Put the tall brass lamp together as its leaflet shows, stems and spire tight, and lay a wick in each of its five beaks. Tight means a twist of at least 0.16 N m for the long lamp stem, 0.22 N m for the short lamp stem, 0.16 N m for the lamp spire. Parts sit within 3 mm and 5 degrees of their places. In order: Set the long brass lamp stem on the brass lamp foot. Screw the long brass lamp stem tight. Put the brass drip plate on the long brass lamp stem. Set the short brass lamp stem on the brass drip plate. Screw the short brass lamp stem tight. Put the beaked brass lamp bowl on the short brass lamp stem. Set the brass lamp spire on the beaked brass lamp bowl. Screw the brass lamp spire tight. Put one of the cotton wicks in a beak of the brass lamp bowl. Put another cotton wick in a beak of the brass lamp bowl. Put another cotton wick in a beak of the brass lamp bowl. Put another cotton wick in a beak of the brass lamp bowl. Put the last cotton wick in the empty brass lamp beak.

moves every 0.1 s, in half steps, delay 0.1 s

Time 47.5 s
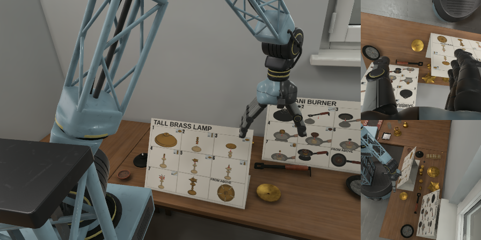C530 R562617428500600501402500522152t500408676i530590678m500590678r470590678e492483364

hold
R500498500
R500492500e500492500
R500484500e500484500
R500478500e500476500
R499472499e500470500
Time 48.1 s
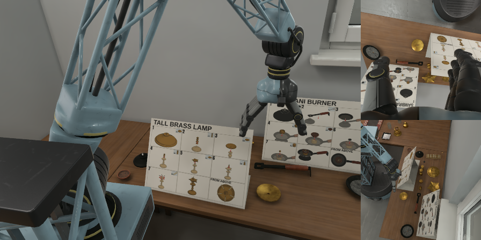C530 R563615429500600501402500522152t500408676i530590678m500590678r470590678e492481364

R500464500e500462500
R500456500e500458500
R500450500e499456499
R500444500e494454497
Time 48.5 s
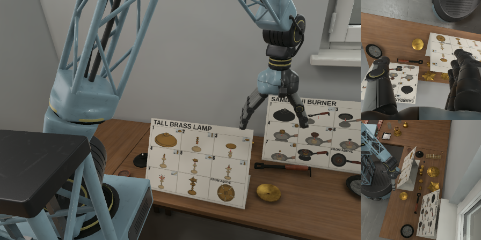C530 R562608429500600501402500522152t500408676i530590678m500590678r470590678e491473364

R500450500e496456499
R500458500e500458500
R500460500e501458501
R500456500e500456500
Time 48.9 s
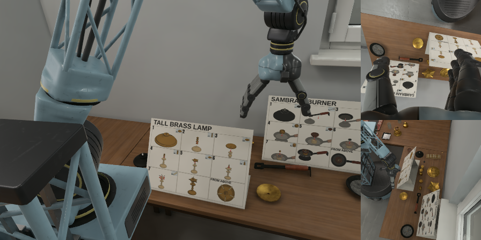C530 R562597428500600501402500522152t500408676i530590678m500590678r470590678e491464364

R500456500e500456500
R500460500e501458501
R500458500e500458500
R500458500e500458500
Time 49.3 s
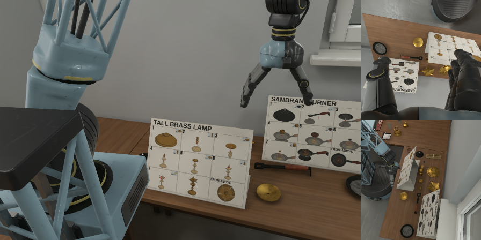C530 R563588428500600501402500522152t500408676i530590678m500590678r470590678e491455364

R500456500e500458500
R500458500e500458500
R500460500e500458500
R499460499e501458499
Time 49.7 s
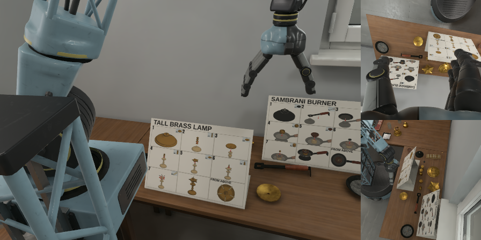C530 R563579429500600501402500522152t500408676i530590678m500590678r470590678e491446364

R500456500e500458500
R500456500e500458500
R499458501e500458500
R500460500e503458500
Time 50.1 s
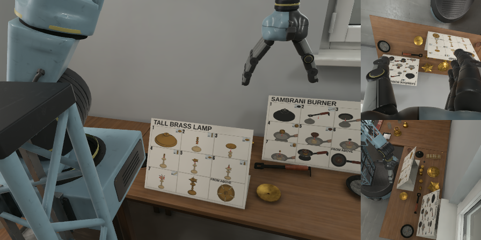C530 R563570428500600501402500522152t500408676i530590678m500590678r470590678e491437364

R500458500e500456500
R500456500e500456500
R500456500e500456500
R500456500e500456500
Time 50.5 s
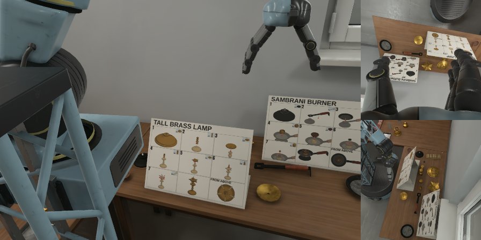C530 R563561428500600501402500522152t500408676i530590678m500590678r470590678e491428364

R500458500e500456500
R500458500e500456500
R499456499e500456500
R500454500e499456499
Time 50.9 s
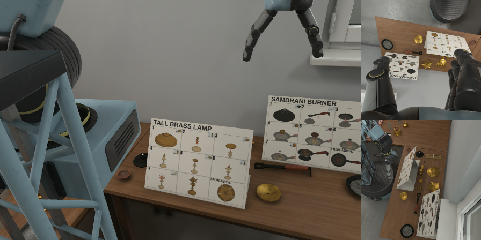C530 R563552428500600501402500522152t500408676i530590678m500590678r470590678e491419364

R500456500e500458500
R500460500e500458500
R500460500e500458500
R500456500e500458500
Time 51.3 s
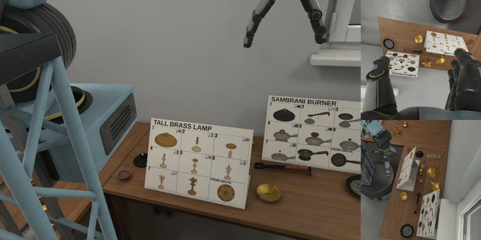C530 R563543428500600501402500522152t500408676i530590678m500590678r470590678e491410364

R500456500e500458500
R500460500e500458500
R500466500e504460501
R500472500e507464501
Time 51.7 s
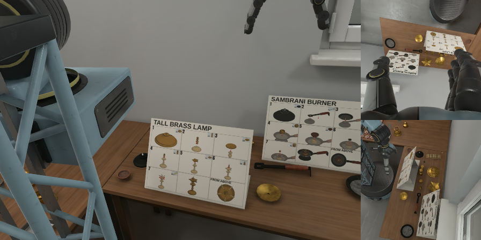C530 R563534428500600501402500522152t500408676i530590678m500590678r470590678e491401364

R499480499
R499488499e500486500
hold
hold
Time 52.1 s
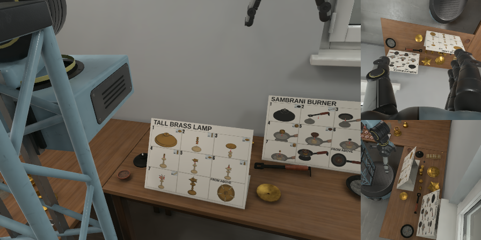C530 R563530428500600501402500522152t500408676i530590678m500590678r470590678e492396364

hold
hold
hold
hold
Ri500507497r500507497
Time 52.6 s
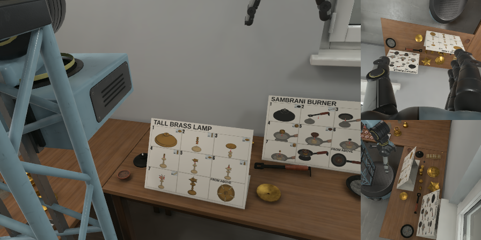C530 R562530428500600501402500522152t500408676i530590678m500590678r470590678e492395364

Ri500517491r500517491
Ri500523487r500523487
Ri500522486r500522486
Ri500515489r500515489
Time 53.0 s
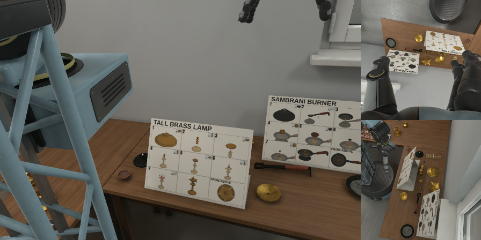C530 R563530428500600501402500522152t500407676i530610668m500590678r470610668e492395364

Ri500511492r500511492
hold
Ri500504497r500504497
R499500501t500502500m500498500
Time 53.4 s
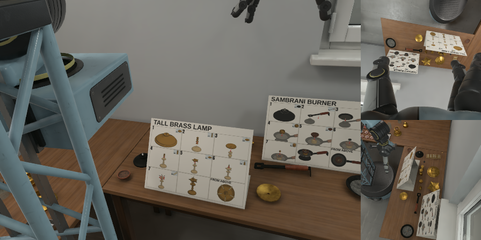C530 R563530428500600501402500522152t500407676i530624658m500590678r470624658e492395364

R496506507500504500500t500506500m500495500
R490516513500510500500t500508500m500492500
R480530523500516500500t500510500m500491500
R473542533500522500500t500510499m500490499
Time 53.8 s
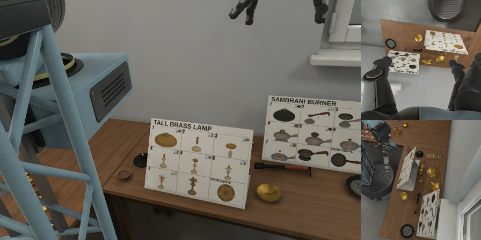C530 R561532430500600501404500527145t500415676i530625657m500583679r470625657e492395365

R468552544500530500500t500509499m500490499
R463558551500534500500t500507500m500490500
R461560554500534500500t500506500m500490500
R461562554500534500500t500506500m500489500
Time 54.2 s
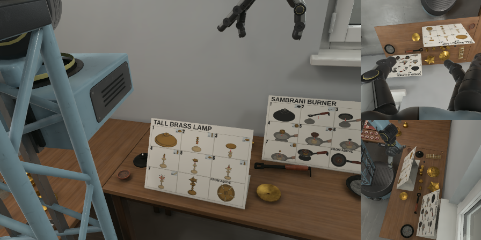C530 R554544440500600500412500547121t500425676i530625657m500570678r470625657e495398373

R462562555501534499500t500507500m500489500
R465562555501534499500t500508500m500489500
R465558553500534500500t500508500m500489500
R463558551500534500500t500509500m500489500
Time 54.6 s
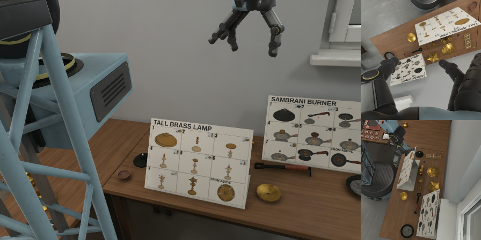C530 R546557451500600500427500569100t500433676i530625657m500556678r470625657e498403385

R463558551501534499500t500509499m500495500
R462560550501534499500t500509499m500495500
R462560550501534499500t500509500
R462558553500532500500t500509500
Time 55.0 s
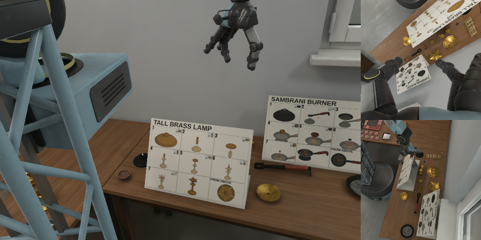C530 R539570462500600500447500585082t500443676i530625657m500548678r470625657e499410399

R462560553500532500500t500499500m500497500
R461562554501534499500t500506500i500498502m500486499r500498502
R462564553501534499500t500502500i500500499m500499500r500500499
R463562551501534499500t500505500m500503500
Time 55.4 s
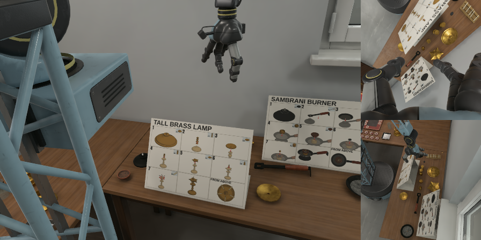C530 R531583473500600500470500595068t500448676i530624658m500539678r470624658e497417414

R462564550500534500500i500502498r500502498
R459562550500534500500i500505496r500505496
R458562551501534499500
R459560553501534499500t500501500i500502498m500501500r500502498
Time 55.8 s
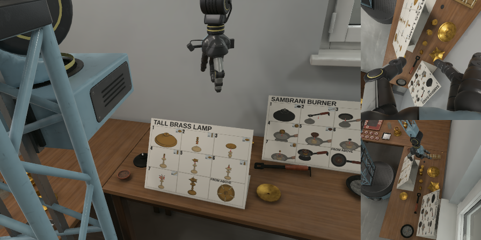C530 R523596484500600499496501600070t500451676i530624658m500545678r470624658e493427430

R462560550501534499500
R465558550501532499500
R465552544501530499500
R469544537501524499500
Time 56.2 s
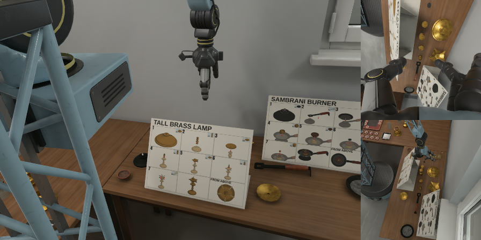C530 R515609495500600499521501598070t500452676i530624657m500545678r470624657e487438443

R480530526501516499500
R489518517501510501500
hold
hold
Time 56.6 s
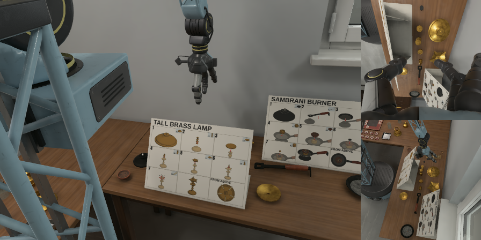C530 R511615500500600500532500595070t500452676i530624657m500545678r470624657e483445450

hold
hold
R501506501t500502500m500498500
R503516503t500505500m500495500
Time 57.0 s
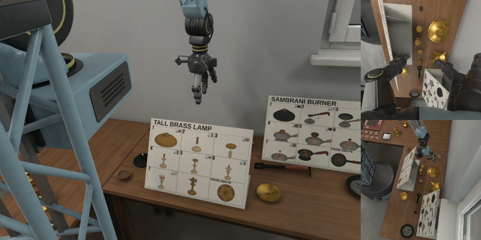C530 R511615500500600500532500595070t500452676i530624657m500545678r470624657e483445450

R503530506
R503544508500502500500i500499500m500495500r500499500
R504556510t500511498i500495504m500484497r500495504
R504564510501500499500t500501500i500501499m500498500r500501499
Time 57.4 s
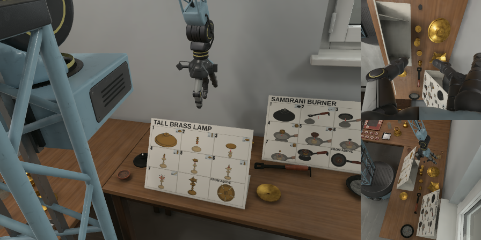C530 R512622501500600500532500595060t500456676i530623658m500539678r470623658e484450452

R504568507t500499500m500504501
R503568506
R501568501
R500568497m500502500
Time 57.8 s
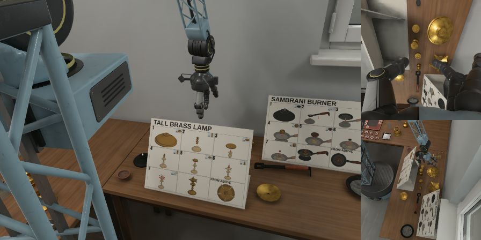C530 R512637503500600500532500595058t500458675i530624657m500539678r470624657e487462457

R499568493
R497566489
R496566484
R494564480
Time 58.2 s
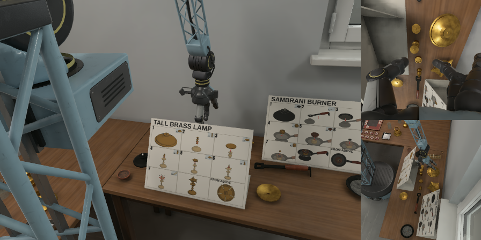C530 R512651501500600500532500595060t500457675i530624657m500541678r470624657e489475460

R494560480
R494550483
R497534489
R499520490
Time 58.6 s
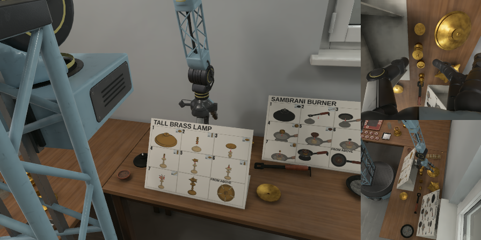C530 R511663497500600500532500595060t500457675i530624657m500541678r470624657e491485462

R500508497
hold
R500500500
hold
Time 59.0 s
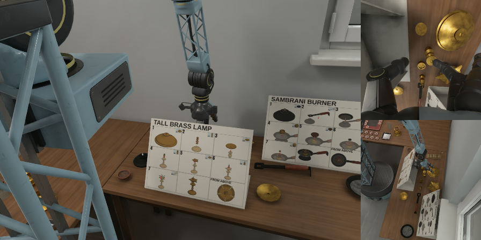C530 R511665497501600500532500595060t500457675i530624657m500541678r470624657e491487462

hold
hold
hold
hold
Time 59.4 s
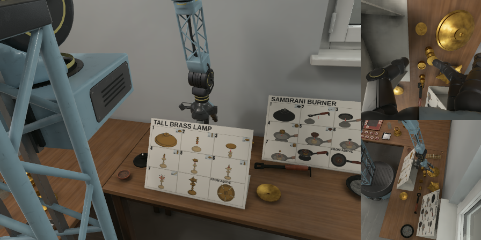C530 R511665497501600500532500595060t500457675i530624657m500541678r470624657e491487462

hold
R501500501499498499500
R503500503499494499500
R506500508500488500500
R510502513500484500500
R511502517500478500500
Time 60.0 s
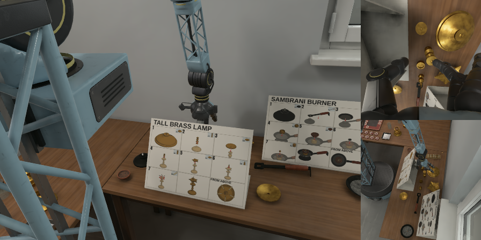C530 R511665498501600500528500596060t500457675i530624657m500541678r470624657e491487462

R511502520500474500500
R514502520500474500500
R514502520500474500500
R511504517500474500500
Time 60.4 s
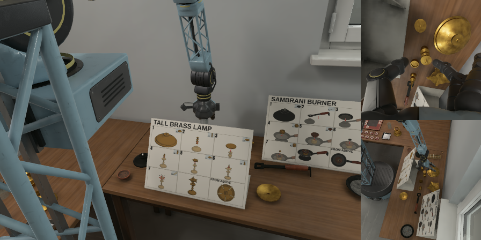C530 R514666501501600500511500599060t500457675i530624657m500541678r470624657e493490461

R510510516500476500500
R507518510500476500500
R503526506500474500500
R501532501501474501500
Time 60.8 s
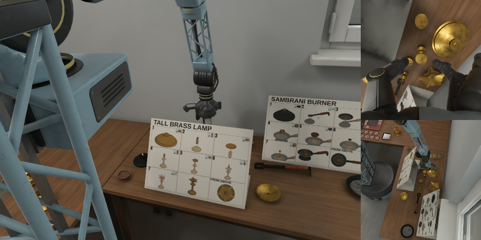C530 R516668505501600500492501600060t500457675i530624657m500541678r470624657e496493460

R500534500503474500500
R500534500501474499500
R497534500500474500500
R497532500500478500500
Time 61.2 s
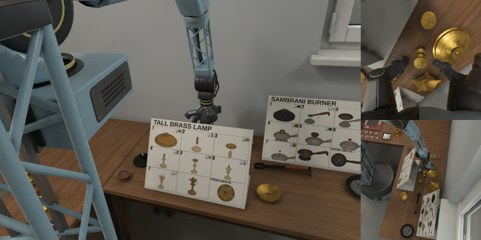C530 R516675505501600500472500596060t500457675i530624657m500541678r470624657e498500460

R500526500500482500500
R500518500500486500500
R500510500501490499500
hold
